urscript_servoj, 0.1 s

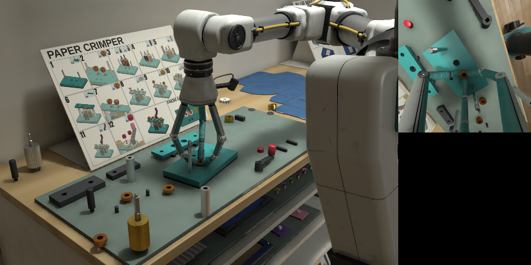R joints 97 44 -87 134 92 -93 -37, 456 -95 36, 0 -1 -100, -60 80 0, 16, tips 0 -17 196, 12 7 195, -11 6 195. Torso joints 255. Base. Camera -143 523 485, 64 -66 -40, -72 -69 -1
servoj([1.6987, 0.7653, -1.5215, 2.3421, 1.6074, -1.6153, -0.6383])
rq_move(231)
set_thumb([0.000, -0.017, 0.196])
set_index([0.012, 0.007, 0.195])
set_middle([-0.011, 0.006, 0.195])
set_torso([0.255])
set_base([0.000, 0.000, 0.0000])

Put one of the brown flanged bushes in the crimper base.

servoj([1.7225, 0.7628, -1.4992, 2.3397, 1.6467, -1.6316, -0.6358])
rq_move(238)
set_thumb([0.000, -0.027, 0.200])
set_index([0.025, 0.014, 0.199])
set_middle([-0.024, 0.013, 0.200])
set_base([0.000, 0.000, 0.0001])
